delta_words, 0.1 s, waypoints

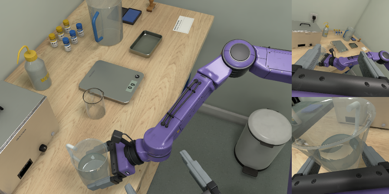R -153 767 357, -89 43 -15, -17 0 99, 92. L 24 443 193, -42 23 88, 86 -21 46, 94. Camera 851, 0 77 63, 100 0 0

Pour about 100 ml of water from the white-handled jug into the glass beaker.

R right 60 up 10 away 40 tipaway 0 close 10 L right 1
